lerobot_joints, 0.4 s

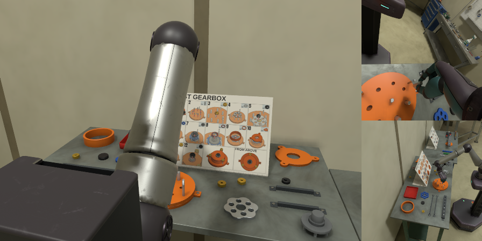R joints -1 46 18 77 17 81 -131, 496 179 132, 1 1 -100, -79 62 0, 1, tips 15 35 124, 16 57 125, 7 45 63, -10 43 56, -22 42 51. Torso joints 716. Base. Camera -259 -172 586, 89 26 -36, 28 -96 -1
{"j1.pos": -1.3, "j2.pos": 45.6, "j3.pos": 18.0, "j4.pos": 76.8, "j5.pos": 17.1, "j6.pos": 81.5, "j7.pos": -131.2, "grip.pos": 1, "thumb_x.pos": 15.1, "thumb_y.pos": 35.0, "thumb_z.pos": 123.9, "index_x.pos": 16.0, "index_y.pos": 56.7, "index_z.pos": 125.1, "middle_x.pos": 6.6, "middle_y.pos": 45.4, "middle_z.pos": 62.9, "ring_x.pos": -9.9, "ring_y.pos": 43.2, "ring_z.pos": 55.7, "little_x.pos": -21.9, "little_y.pos": 42.0, "little_z.pos": 51.1, "t1.pos": 716.2, "forward.pos": 0.0, "left.pos": 0.0, "turn_left.pos": 0.0}

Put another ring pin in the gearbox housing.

{"j1.pos": 7.4, "j2.pos": 48.9, "j3.pos": 15.3, "j4.pos": 74.4, "j5.pos": 13.3, "j6.pos": 85.2, "j7.pos": -140.5, "grip.pos": 0, "thumb_x.pos": 16.2, "thumb_y.pos": 45.1, "thumb_z.pos": 120.9, "index_x.pos": 18.0, "index_y.pos": 46.6, "index_z.pos": 122.1, "middle_x.pos": 6.5, "middle_y.pos": 45.3, "middle_z.pos": 62.7, "ring_x.pos": -10.0, "ring_y.pos": 43.5, "ring_z.pos": 55.5, "little_x.pos": -21.5, "little_y.pos": 42.1, "little_z.pos": 51.3, "t1.pos": 715.8, "forward.pos": 0.0, "left.pos": 0.0, "turn_left.pos": 0.0}
